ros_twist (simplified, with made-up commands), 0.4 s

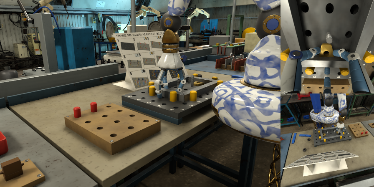R 333 -178 55, 0 0 -100, -29 96 0, 57, tips 0 -29 145, 16 16 146, -50 29 147. Base. Camera 432 638 298, 2 -96 -29, -100 -1 -2

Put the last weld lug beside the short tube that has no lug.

twist: {linear: {x: 0.000, y: 0.000, z: 0.001}, angular: {x: 0.01, y: 0.01, z: -0.02}}
gripper: {position: 0.064}
thumb: {thumb_x: 0.000, thumb_y: 0.000, thumb_z: 0.000}
index: {index_x: 0.053, index_y: -0.004, index_z: 0.004}
middle: {middle_x: 0.000, middle_y: 0.000, middle_z: 0.000}
cmd_vel: {linear: {x: 0.000, y: 0.000}, angular: {z: 0.000}}
